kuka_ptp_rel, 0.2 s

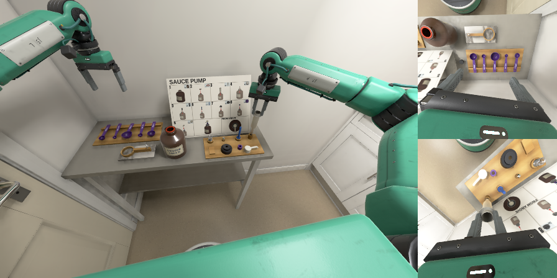R joints 96 53 -87 96 -86 98 -107, 611 -325 179, 0 0 -100, 50 86 0, 27. L joints 105 33 -87 65 -83 105 -162, 720 276 293, 0 0 -100, 26 97 0, 110. Torso joints 633. Camera 136 -15 545, 68 -12 -72, -18 -98 0

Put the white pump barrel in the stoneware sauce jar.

R: PTP_REL {A1 0.33, A2 -0.02, A3 0.21, A4 -0.01, A5 0.25, A6 0.45, A7 0.06}
R: GRIP(19.1)
